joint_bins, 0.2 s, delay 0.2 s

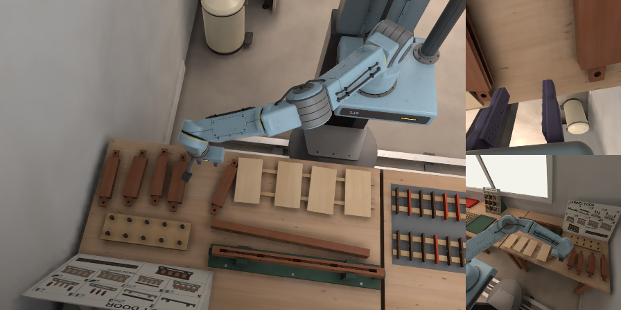R joints 32 71 -50 69 33 75 75, 430 -530 55, -1 0 -100, -1 -100 0, 42. Torso joints 593. Base. Camera 942 -327 1287, -40 -8 -91, -14 99 -2

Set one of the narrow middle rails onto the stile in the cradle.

117 123 126 147 137 120 138 148 128 128 128 128
